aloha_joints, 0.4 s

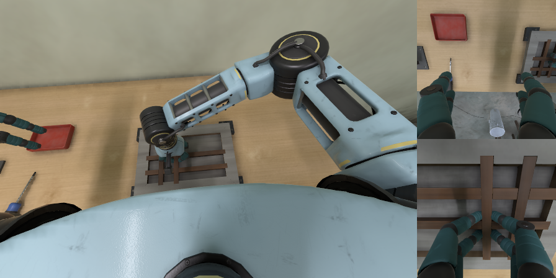R joints 86 -3 -108 101 -99 74 -165, 295 93 32, 1 0 -100, -1 100 0, 10, tips 19 -13 131, 19 14 130, -19 13 130, -19 -13 131. L joints 34 136 -32 129 126 -76 99, 286 418 258, 0 0 -100, 0 -100 0, 112, tips 19 66 131, 19 -66 131, -19 -66 131, -19 66 131. Torso joints 684. Base. Head -6 66. Camera 112 -4 561, 40 -4 -91, -10 -100 0
[0.594, 2.370, -0.565, 2.256, 2.191, -1.319, 1.720, 1.00, 0.019, 0.066, 0.131, 0.019, -0.066, 0.131, -0.019, -0.066, 0.131, -0.019, 0.066, 0.131, 1.498, -0.053, -1.887, 1.758, -1.720, 1.283, -2.872, 0.09, 0.019, -0.013, 0.131, 0.019, 0.014, 0.130, -0.019, 0.013, 0.130, -0.019, -0.013, 0.131, 0.684, 0.000, 0.000, 0.000, -0.098, 1.150]

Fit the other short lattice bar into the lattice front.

[0.594, 2.369, -0.564, 2.255, 2.192, -1.320, 1.721, 1.00, 0.019, 0.066, 0.131, 0.019, -0.066, 0.131, -0.019, -0.066, 0.131, -0.019, 0.066, 0.131, 1.498, -0.050, -1.891, 1.760, -1.725, 1.281, -2.872, 0.13, 0.019, -0.016, 0.131, 0.019, 0.017, 0.131, -0.019, 0.017, 0.131, -0.019, -0.017, 0.131, 0.684, 0.000, 0.000, 0.000, -0.095, 1.149]
